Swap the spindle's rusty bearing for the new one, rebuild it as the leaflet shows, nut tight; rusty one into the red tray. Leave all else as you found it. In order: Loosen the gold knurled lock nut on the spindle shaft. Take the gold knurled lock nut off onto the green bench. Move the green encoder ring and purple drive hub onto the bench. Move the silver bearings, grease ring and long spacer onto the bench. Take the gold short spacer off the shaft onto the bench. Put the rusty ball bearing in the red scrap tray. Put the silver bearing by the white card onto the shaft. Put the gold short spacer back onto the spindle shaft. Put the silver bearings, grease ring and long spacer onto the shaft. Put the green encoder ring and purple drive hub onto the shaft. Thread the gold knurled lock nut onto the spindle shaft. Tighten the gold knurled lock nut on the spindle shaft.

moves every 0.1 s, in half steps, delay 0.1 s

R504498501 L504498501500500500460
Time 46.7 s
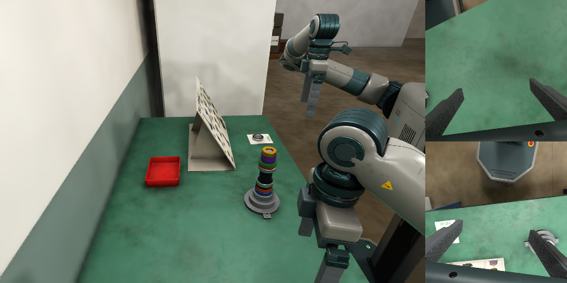C531 R585590459500600500481500402128e591561535 L546609322500600500481500402128e612578282

R516498514e511488518 L504488501500516500460e498490506
R539498533e534466548 L504470501500542500460e499474504
R569498558e564440584 L503450503500572500467e499456508
R598498578e594422607 L504430506499598502500e499440510
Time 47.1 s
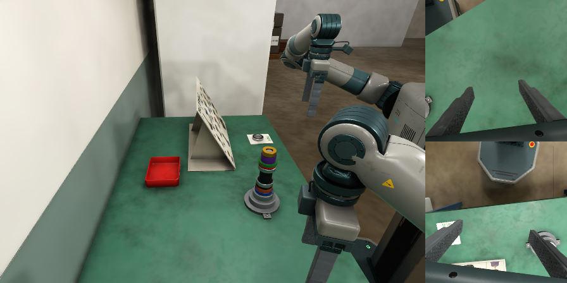C531 R588590462500600501481500402128e593559537 L546607322500600500469500405073e612577282

R613498590e614420618 L509424511499614502500e500432513
R619498596e613444613 L514424520499622502500e501432515
R609498589e596474597 L518438527500626500500e502442513
R592498576e574496579 L520452534500626500500e498456512
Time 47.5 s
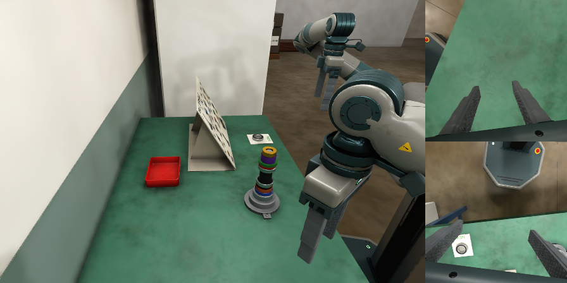C531 R606590476499600500482500402128e610546555 L548596324500600500419500441063e613567284

R564498554 L522468539498626499500e499468510
R536498531 L527478545499626502500e495480509
L533486552500626500500e502476507
L538490560500626500500e500480506
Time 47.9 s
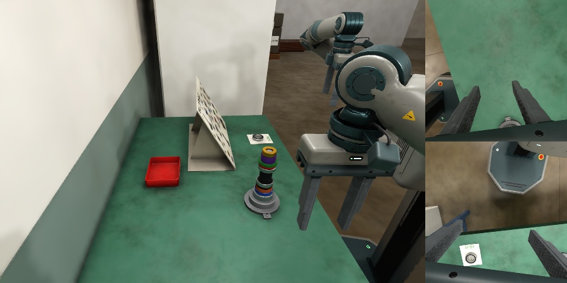C531 R616590484499600500481500402128e620545565 L551590330500600500400500509063e613561285

L543494566500626500500e497482508
L546496569500626500500
L547500571500626500500
L545500571500624500500
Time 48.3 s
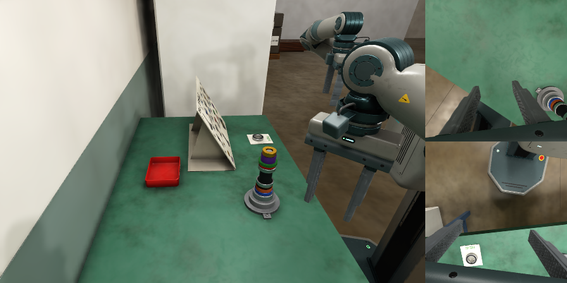C531 R616589484500600500481500402128e621545566 L558590340500600500431500572063e613558286

L545500571501624498500e480492514
L545498571501624498500e479488518
L547496571501626498500e479486518
L545496571501626498500e474488521
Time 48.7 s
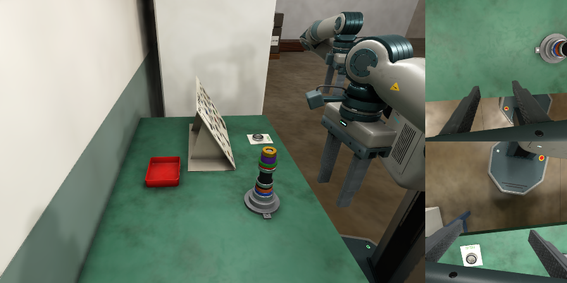C531 R616589484500600500481500402128e621545565 L565590351500600499494501600063e610557288

L541496565500614500500e473488522
L535498557501598498500e476490519
L526498541501568498500e483494513
L516496522503538499500
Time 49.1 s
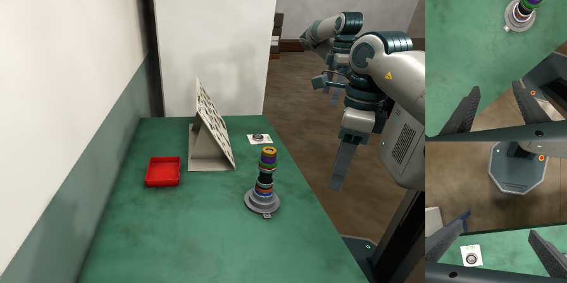C531 R616589484500600500481500402128e621545565 L570590360500600499549501587063e606555292

L507498509
hold
L504498501500500500500
hold
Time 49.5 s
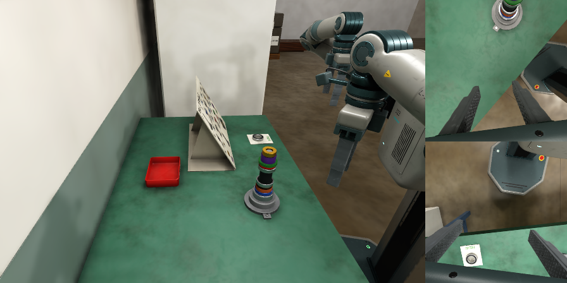C531 R616589484500600500481500402128e621545565 L572590363500600500563500577063e605555292

hold
hold
R506498502
L503496503
hold
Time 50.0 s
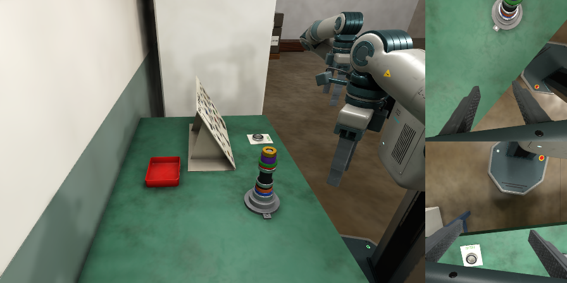C531 R616589484500600500481500402128e621545565 L572590363500600500563500578063e605555292

hold
L504498501
L504498501
hold
B501500499
B504498490
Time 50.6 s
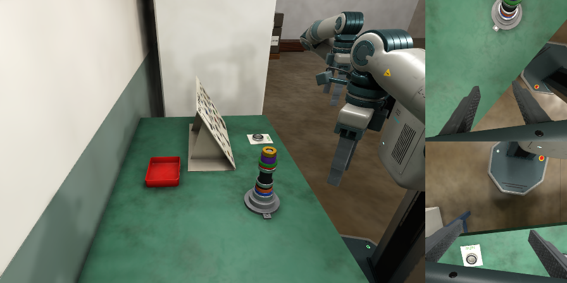C531 R616589484500600500481500402128e621545566 L572590363500600500563500578063e605554293

B511494473
R500500506 B519490455
B525488442
B527487437
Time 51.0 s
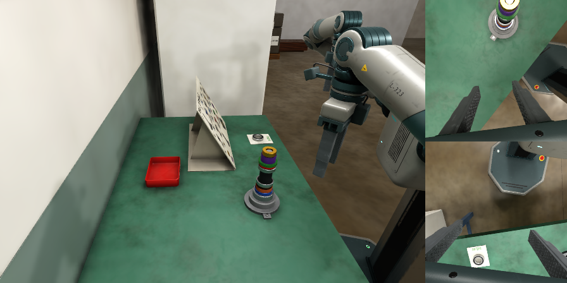C531 R617589491499600501475501403128e627546573 L565589373500600500568500573063e592554302

B525487440
B520489451
B513493468
B505497486
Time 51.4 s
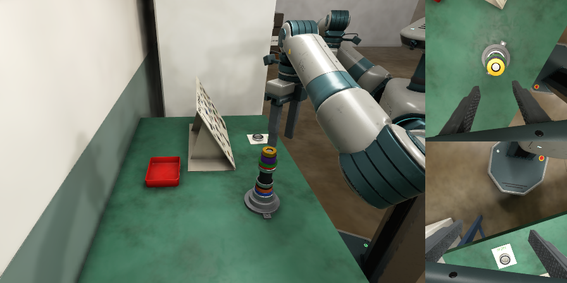C531 R618590512500600500459500409128e642545589 L547590404500600499579500561063e564554327

hold
hold
hold
hold
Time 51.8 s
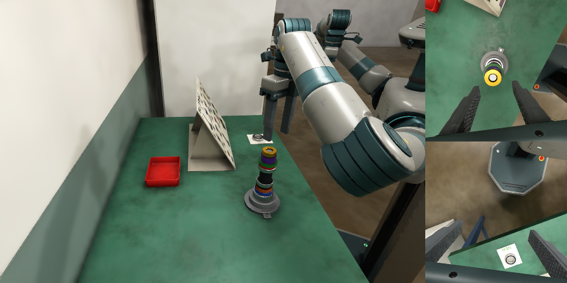C531 R620589513500600500457500410128e645545591 L547589407500600500581500559063e560554331

hold
hold
hold
hold
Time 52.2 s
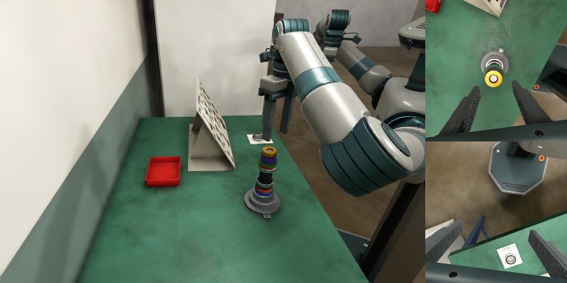C531 R620589514500600500457500410128e645545591 L546590408500600500581500559063e560554331

hold
hold
L498518502500502500500
L492540503500506500500
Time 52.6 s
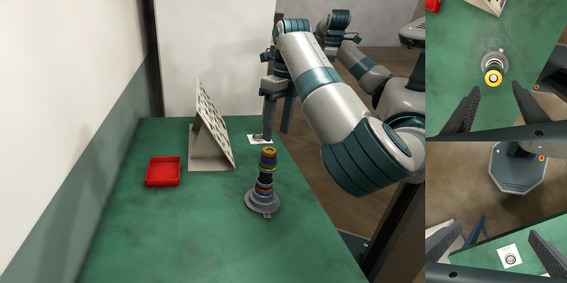C531 R620589514500600500457500410128e645545591 L546590408500600500581500559063e560554331

L488558503500508500500
L486560501500508500500
L492550499
L498538500
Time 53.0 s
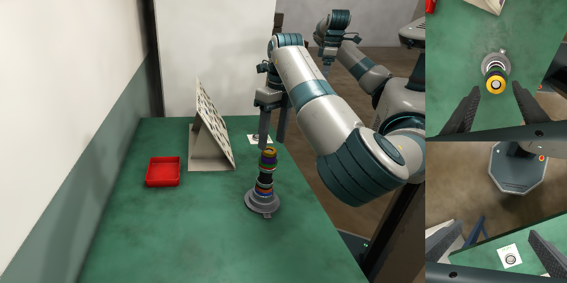C531 R620589514500600500457500410128e645545591 L544599408500600500583500556063e559558330

L502530500
L502526500
L502518500
hold
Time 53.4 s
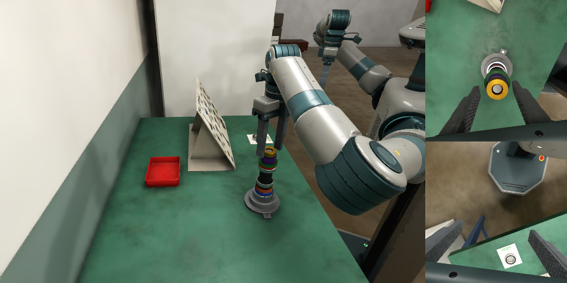C531 R620589514500600500457500410128e645545591 L544604408500600500583500555063e559562329

hold
hold
hold
L504498500500500500460
L502498500500500500460
